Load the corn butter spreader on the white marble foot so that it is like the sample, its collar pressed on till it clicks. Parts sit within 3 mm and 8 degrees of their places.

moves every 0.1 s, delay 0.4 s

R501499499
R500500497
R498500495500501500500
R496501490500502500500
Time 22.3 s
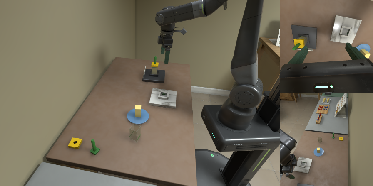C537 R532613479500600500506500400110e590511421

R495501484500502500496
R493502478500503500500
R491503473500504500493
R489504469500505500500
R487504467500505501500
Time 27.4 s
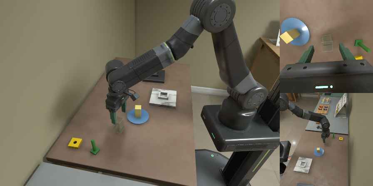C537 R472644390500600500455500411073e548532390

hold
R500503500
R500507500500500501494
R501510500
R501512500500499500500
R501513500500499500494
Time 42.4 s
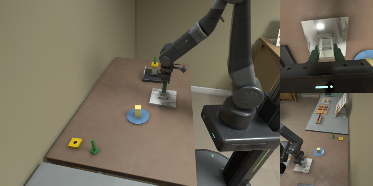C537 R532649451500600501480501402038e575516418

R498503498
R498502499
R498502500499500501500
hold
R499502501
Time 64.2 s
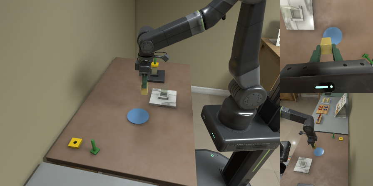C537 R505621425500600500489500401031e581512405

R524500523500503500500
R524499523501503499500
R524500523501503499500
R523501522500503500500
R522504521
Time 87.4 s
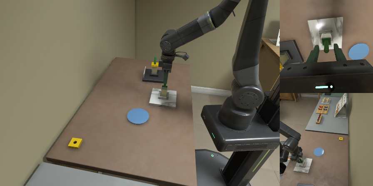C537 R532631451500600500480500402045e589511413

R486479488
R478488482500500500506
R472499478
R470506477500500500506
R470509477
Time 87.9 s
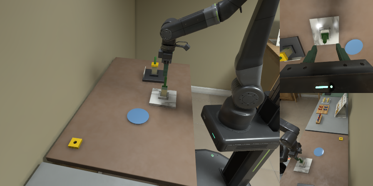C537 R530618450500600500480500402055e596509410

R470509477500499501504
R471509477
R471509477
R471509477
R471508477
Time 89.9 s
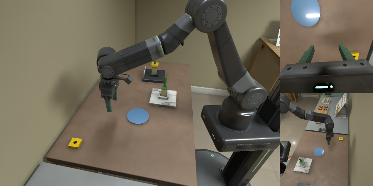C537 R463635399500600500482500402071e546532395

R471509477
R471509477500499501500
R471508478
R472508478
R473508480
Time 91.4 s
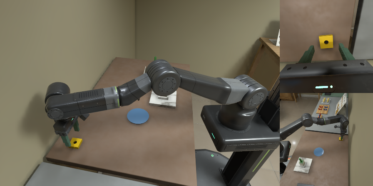C537 R424656370500600501484501401071e516582377

hold
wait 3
R502499501
R502498502
hold
hold
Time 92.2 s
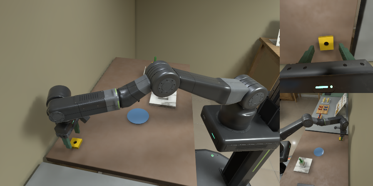C537 R424658370500600501484501401071e515582377

hold
R501502500
R502505500499500500495
R502508500
R502508501500500500490
R502508500
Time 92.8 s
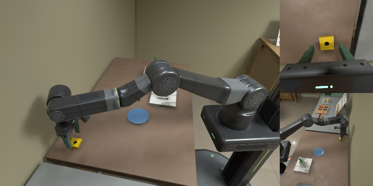C537 R424658371500600501484500401071e515582377

R501508500500500500497
R501507500
R501505500
R502502500
hold
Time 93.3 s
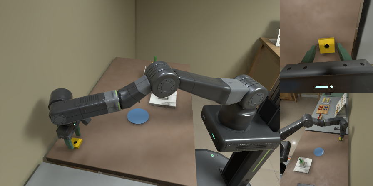C537 R425663370500600500484500401058e515583377

R501499501
R501499501500500500460
R501499501500500500460
R501499501500500500460
hold
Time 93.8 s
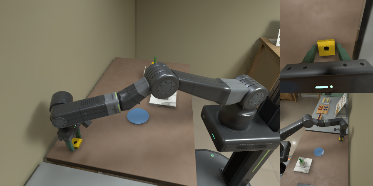C537 R425665370500600500484500401058e515584377

hold
R501499500500500501460
R501499500500500501490
R501499500500500500490
R501499501500500500490
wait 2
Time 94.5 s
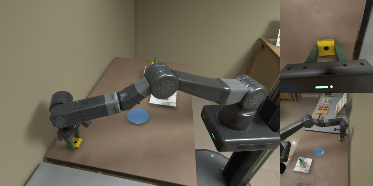C537 R425665370500600500484500401045e515584377

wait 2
R501497500
R501494500
R501488500
R501483501
R502478501
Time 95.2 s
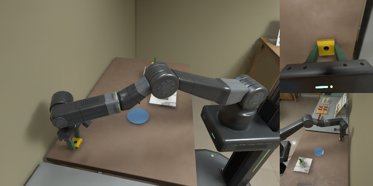C537 R425665370500600500484500401045e515584377

R503475502
R508473506
R514472510
R521476516
R527482520
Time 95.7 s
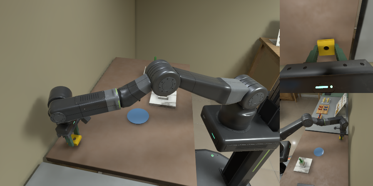C537 R425657370500600500484500401045e516579378

R530486523
R531488523
R532489524
R532490524
R532490524500501499500
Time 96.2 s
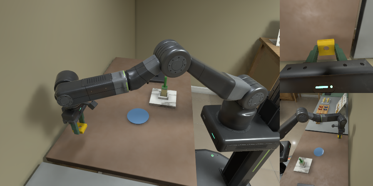C537 R435645378499600500484500401045e526557383

R532489524
R532488524
R532488524
R532489524500501500500
R532490523
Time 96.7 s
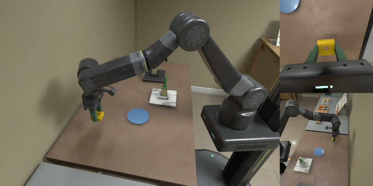C537 R451640390500600500483500401045e536543389

R532490524
R532489523
R532489523
R532489523
R531489524500501500500
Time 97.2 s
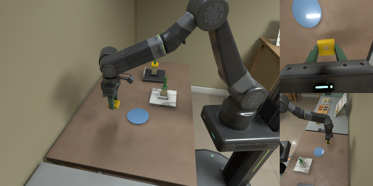C537 R470634404500600500482500402045e552528397

R531489523
R531489523501501499500
R531489523
R531489523
R532489524
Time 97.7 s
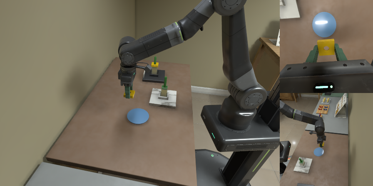C537 R487628417499600499482499402045e566519403

R532489524500501500500
R532490524
R532489523
R531488522
R531489522
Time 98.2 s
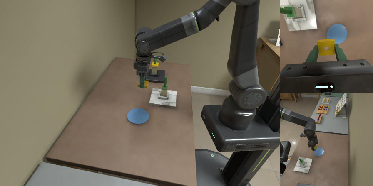C537 R504622430500600500481500402045e580513408

R530490522
R528493521
R526498519
R521508515
R514516510
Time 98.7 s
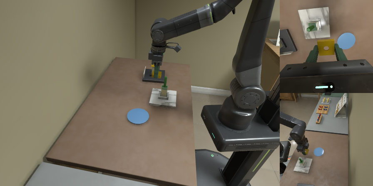C537 R520617442500600500480500402045e591510409

R506518505
R502516501
R501511499
R501507499
hold
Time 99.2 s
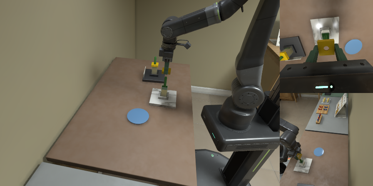C537 R532619451500600500480500402045e597509410

hold
hold
hold
hold
R500500498
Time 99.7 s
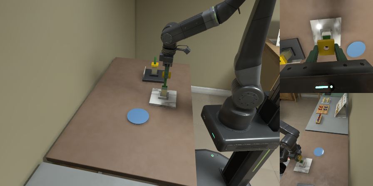C537 R532625452500600500480500402045e594509412

hold
R500500499
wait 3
R501501500
R500502500
R500503500
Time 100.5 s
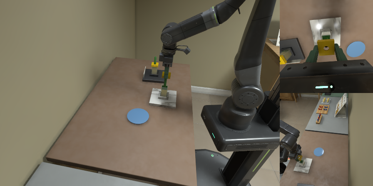C537 R532625451500600500480500402045e594509412

R500504500
R500504500
R500504499
R501504499
R501504499
R501504499
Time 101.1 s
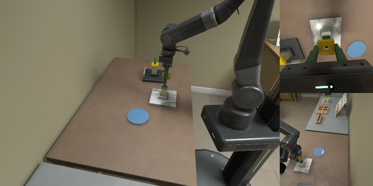C537 R532627452500600500480500402045e592510412

R500504499
R500505500
R501505500
R501505499
R501505499
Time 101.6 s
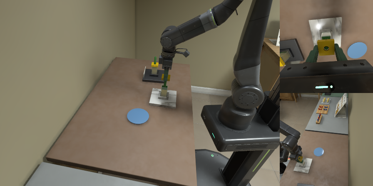C537 R532629451500600500480500402045e590510413

R500505500
R500505500
R500505499
R500505499
R501505500
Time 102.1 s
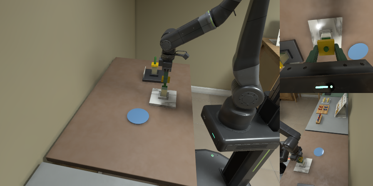C537 R532632451500600500480500402045e588511414

R501505500
R501505499
R501505499
R501505499
R501505500
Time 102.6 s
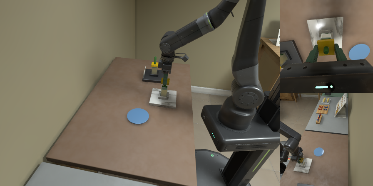C537 R532635452500600500480500402045e586512414

R500504500
R500503500
R501502499
R501502499
hold
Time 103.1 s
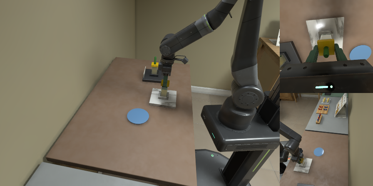C537 R532638452500600500480500402045e584512415

hold
hold
R501499500500499500500
R500500500
hold
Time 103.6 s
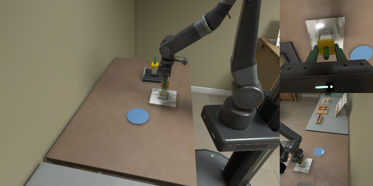C537 R532640451500600500480500402045e583513415

R500501499
hold
R501501499
hold
R501501500
R501502500
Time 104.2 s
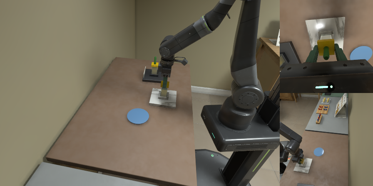C537 R532640451500600500481500402045e582513416

hold
R500501499
R501501499
R501501499
R501501500
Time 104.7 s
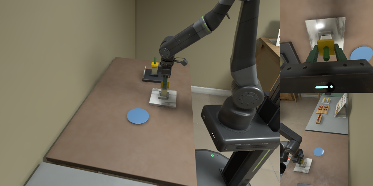C537 R532641452500600500481500402045e582513416

R500502500
hold
R501501499
R501501499
R501502500
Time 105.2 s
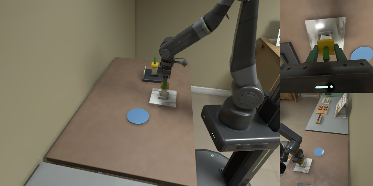C537 R532642452500600500481500402045e581513416

hold
hold
hold
hold
R501500499
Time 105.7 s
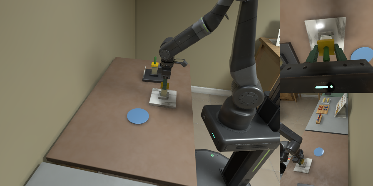C537 R532642452500600500481500402045e581513416

R501499499
R501498499
R500497500
R501497500
R501498499
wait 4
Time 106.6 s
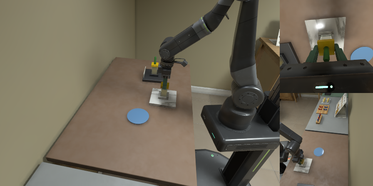C537 R532642452500600500481500402045e581513416

R501501500
R500502500
hold
R500501499
R501502499
hold
R501502500
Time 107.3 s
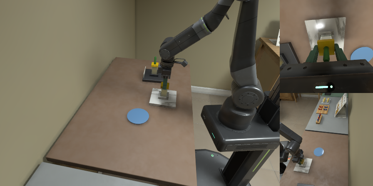C537 R532642452500600500481500402045e581513416

hold
hold
R501501500
R501500500500500500538
hold
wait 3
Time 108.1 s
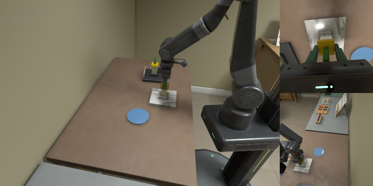C537 R532642451500600500481500402045e580513416

hold
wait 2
R501491499500500501503
R501482499500500501510
R501473499
R500467500500500500517
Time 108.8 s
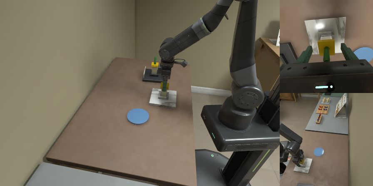C537 R532643452500600500481500402083e580513416

R501464500
R501464499500500499506
R501465499
R500467499500500500504
R500472500
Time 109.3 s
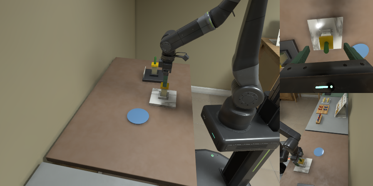C537 R532630452499600500481500402100e592510412

R500479500
R500489500
hold
hold
hold
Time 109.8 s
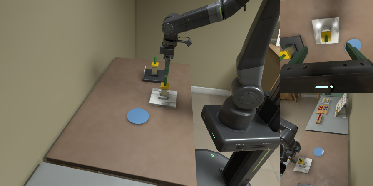C537 R532612451500600500481500402110e601508409

hold
hold
hold
hold
hold
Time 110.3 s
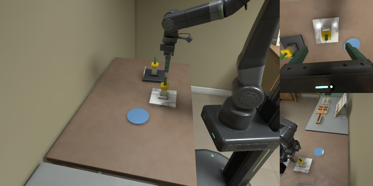C537 R532610452500600500481500402110e601508409

hold
hold
hold
hold
